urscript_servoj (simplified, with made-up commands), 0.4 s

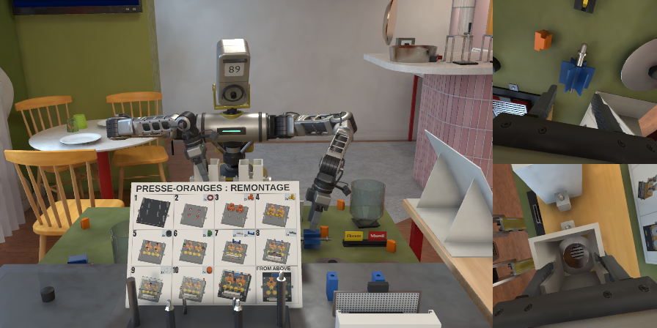R joints 104 44 -85 118 110 -80 -14, 361 -79 210, 0 31 -95, 100 0 -1, 74. L joints 108 47 -123 74 122 -70 107, 527 287 94, 0 -26 -97, 100 -1 0, 60. Torso joints 255. Base. Camera 1909 116 762, -95 -3 -31, -3 100 -2
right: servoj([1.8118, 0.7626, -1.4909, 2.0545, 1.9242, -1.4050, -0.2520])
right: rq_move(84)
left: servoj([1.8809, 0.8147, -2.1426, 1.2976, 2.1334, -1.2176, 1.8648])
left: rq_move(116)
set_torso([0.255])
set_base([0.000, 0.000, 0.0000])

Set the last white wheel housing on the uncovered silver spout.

right: servoj([1.8003, 0.7655, -1.4967, 2.0602, 1.9110, -1.3956, -0.2527])
right: rq_move(106)
left: servoj([1.8800, 0.8136, -2.1425, 1.2960, 2.1338, -1.2179, 1.8642])
set_base([0.000, 0.000, -0.0004])
